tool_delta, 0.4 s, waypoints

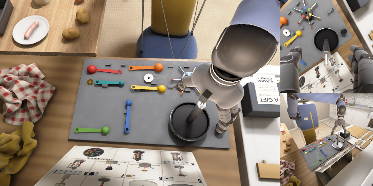R 146 504 171, 1 100 0, 71 -1 -70, 137, tips 0 -82 181, 15 78 182, -15 78 182. Base. Camera 1555, -5 92 38, 100 5 0

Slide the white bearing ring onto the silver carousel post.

R500500488500500500512t500497495i500504495m500504496
